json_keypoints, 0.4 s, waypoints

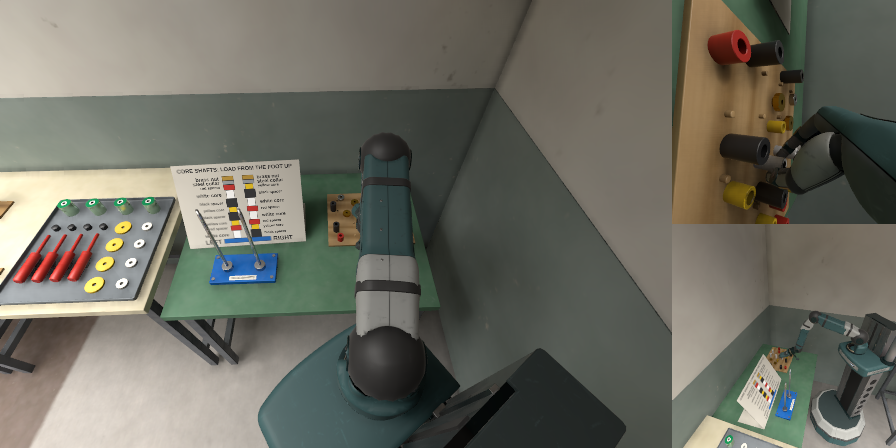R 518 -397 764, 2 -64 -77, 100 2 0, 5, tips 15 33 125, 15 64 125, 6 43 74. Base. Head -36 52. Camera 1 129 1645, 50 -36 -78, -58 -81 0
{"arm": {"points": [515.7, -319.8, 856.4, 504.8, -397.2, 764.5, 530.2, -396.7, 764.5], "thumb": [14.9, 33.3, 124.8], "index": [15.3, 63.9, 125.5], "middle": [6.4, 43.5, 74.3]}, "base": [0.0, 0.0, 0.000], "head": [-0.621, 0.902]}

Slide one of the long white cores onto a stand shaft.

{"arm": {"points": [518.7, -302.6, 909.8, 512.8, -380.2, 817.9, 532.8, -379.1, 818.0], "thumb": [15.9, 39.0, 122.8], "index": [16.3, 58.3, 123.9], "middle": [6.4, 43.5, 71.4]}, "base": [0.1, 0.0, 0.000]}
